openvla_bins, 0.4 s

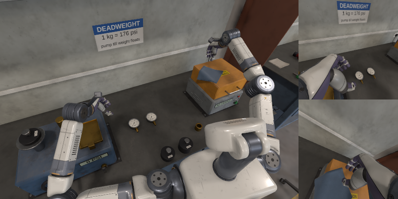R 420 -290 1094, -1 70 72, -16 -71 68, 31, tips 15 24 125, 21 69 125, 4 69 126, -12 70 122, -28 72 109. L -203 48 809, 54 40 74, 39 66 -64, 51, tips 15 -14 124, 21 -80 125, 4 -79 125, -12 -80 122, -27 -81 109. Base. Camera 1854, 1 -70 -72

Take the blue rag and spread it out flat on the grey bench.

128 128 128 128 128 128 81 128 128 128 128 128 128 128 128 128 128 128 128 128 128 128 165 121 131 132 140 132 135 128 128 128 128 128 128 128 128 128 128 128 128 128 128 128 128 128 128
